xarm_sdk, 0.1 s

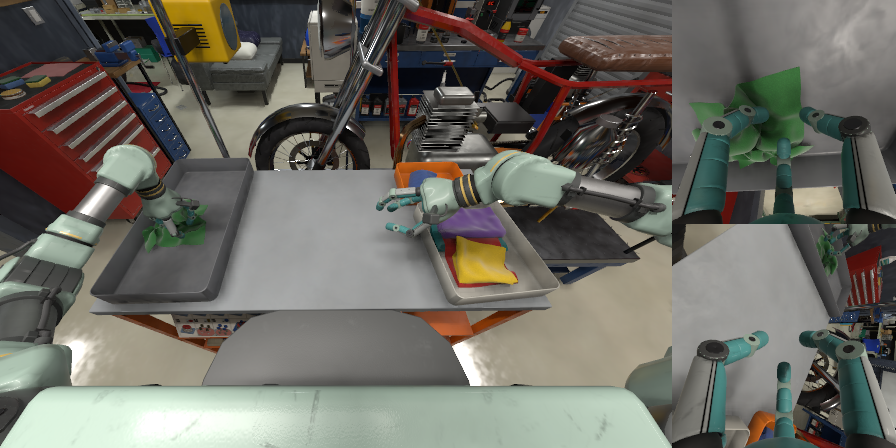R 443 -124 1091, 22 73 -65, 87 15 47, 41, tips 0 -29 147, 24 14 147, -25 14 147. L 513 478 944, 0 10 -100, -89 -44 -4, 41, tips 0 29 147, 25 -14 147, -24 -14 147. Base. Head 0 52. Camera 101 0 1491, 61 0 -79, 0 -100 0
right.set_servo_cartesian([443.4, -124.3, 1090.9, 144.1, -37.1, 123.3])
right.set_gripper_position(247)
right.move_thumb(0.0, -28.9, 146.8)
right.move_index(24.5, 14.4, 147.1)
right.move_middle(-24.8, 14.4, 146.9)
left.set_servo_cartesian([512.9, 477.6, 943.8, -177.5, 5.1, -63.3])
left.set_gripper_position(245)
left.move_thumb(0.0, 28.8, 146.9)
left.move_index(24.6, -14.2, 146.9)
left.move_middle(-24.5, -14.3, 146.8)
base.move(0.0, 0.0, 0.0)
head.move(0.0, 52.0)

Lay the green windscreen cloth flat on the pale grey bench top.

right.set_servo_cartesian([443.3, -124.3, 1090.9, 144.0, -37.2, 123.3])
right.move_thumb(0.0, -29.0, 146.8)
right.move_index(24.5, 14.6, 147.1)
right.move_middle(-24.8, 14.5, 146.9)
left.set_servo_cartesian([519.6, 466.4, 931.2, -178.8, 1.8, -51.9])
left.set_gripper_position(244)
left.move_thumb(0.0, 29.2, 146.8)
left.move_index(24.4, -14.0, 146.8)
left.move_middle(-24.6, -14.3, 146.8)
base.move(0.0, 0.2, 0.0)
head.move(-0.1, 52.0)
